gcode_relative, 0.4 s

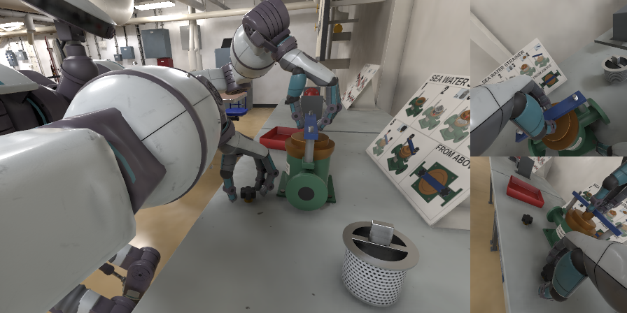R 558 -54 29, 0 0 -100, 85 53 0, 56, tips 22 20 153, 30 96 154, 6 96 155. L 715 12 179, 0 0 -100, -97 23 0, 23, tips 22 -36 153, 29 -79 154, 5 -79 154. Camera 574 -556 323, -8 92 -38, 100 7 -4

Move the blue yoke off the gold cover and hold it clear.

T1 G91 G1 X0.0 Y0.0 Z0.0 A0.0 B0.0 C0.0 S56.0
T2 G91 G1 X-0.9 Y0.2 Z10.7 A0.0 B0.0 C0.0 S7.5
